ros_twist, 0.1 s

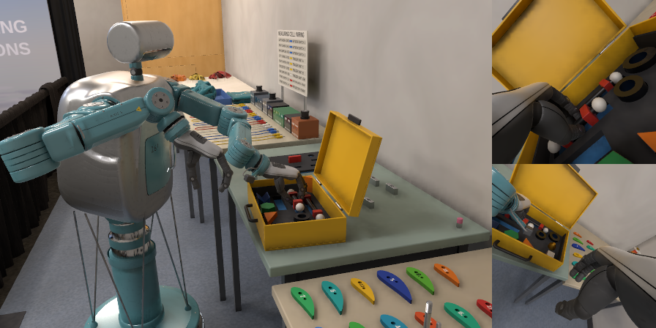R 426 -334 981, 0 0 -100, 100 0 0, 50, tips 15 14 125, 21 80 125, 4 80 125. L 608 -80 835, 28 10 -96, -91 -31 -29, 6, tips 15 -37 124, 21 -58 125, 4 -59 125. Base. Camera 713 -1219 1347, -20 92 -33, 98 20 -5

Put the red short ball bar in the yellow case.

right_twist: {linear: {x: 0.000, y: 0.000, z: 0.000}, angular: {x: 0.00, y: 0.00, z: 0.00}}
right_gripper: {position: 0.050}
right_thumb: {thumb_x: 0.000, thumb_y: 0.000, thumb_z: 0.000}
right_index: {index_x: 0.000, index_y: 0.000, index_z: 0.000}
right_middle: {middle_x: 0.000, middle_y: 0.000, middle_z: 0.000}
left_twist: {linear: {x: 0.000, y: 0.000, z: 0.000}, angular: {x: 0.00, y: 0.00, z: 0.00}}
left_gripper: {position: 0.000}
left_thumb: {thumb_x: -0.010, thumb_y: 0.070, thumb_z: 0.020}
left_index: {index_x: 0.000, index_y: -0.040, index_z: 0.010}
left_middle: {middle_x: 0.000, middle_y: -0.020, middle_z: 0.010}
cmd_vel: {linear: {x: 0.000, y: 0.000}, angular: {z: 0.00}}
